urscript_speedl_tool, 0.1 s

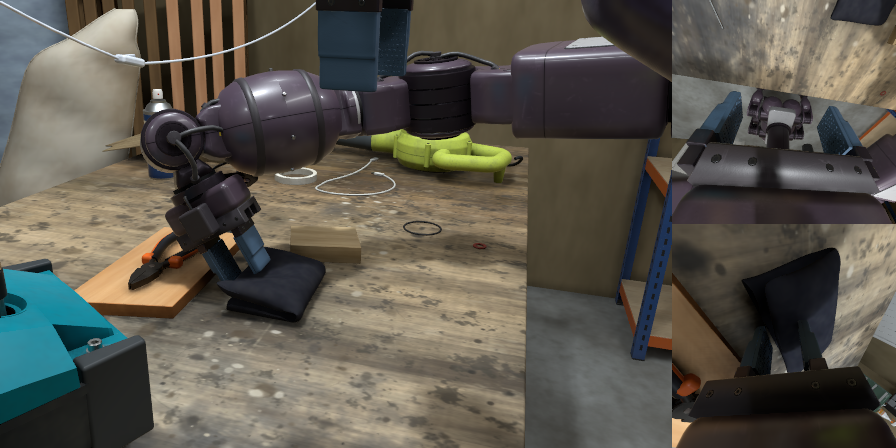R -108 311 680, 49 86 -13, 84 -50 -20, 35. L 25 44 461, 0 100 0, 29 0 96, 94. Camera 344, 1 35 94, 100 -2 0

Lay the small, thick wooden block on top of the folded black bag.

speedl(in_tool([0.019, 0.028, -0.112, -0.02, 0.05, -0.07]), a=5) # right
rq_move(53) # right
speedl(in_tool([0.000, 0.001, 0.000, 0.00, 0.00, 0.00]), a=5) # left
rq_move(0) # left
